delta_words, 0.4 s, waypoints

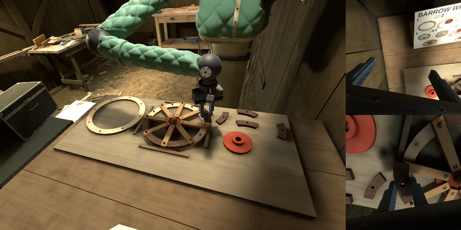R 103 452 529, 0 100 -1, -99 0 -17, 28. L 272 100 38, -6 98 -19, -79 7 61, 110. Camera 531, -6 64 76, 100 9 0

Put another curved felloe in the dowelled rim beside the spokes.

R left 5 down 20 away 30 cw 5 close 28 L right 0
